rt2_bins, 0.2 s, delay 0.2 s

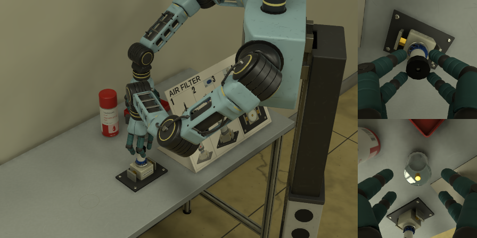R 472 -211 948, 0 0 -100, -95 -32 0, 63, tips 19 -40 131, 19 40 131, -19 40 131, -19 -40 131. L 431 -7 934, 0 0 -100, 21 98 0, 28, tips 19 22 131, 19 -22 131, -19 -22 131, -19 22 131. Base. Camera 48 1472 2161, 14 -80 -59, -98 -18 1

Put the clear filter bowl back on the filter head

0 128 128 128 128 128 128 110 128 128 128 128 128 128 128 128 128 128 128 128 128 128 128 128 128 128 210 128 125 128 128 132 128 128 132 128 128 125 128 128 128 128
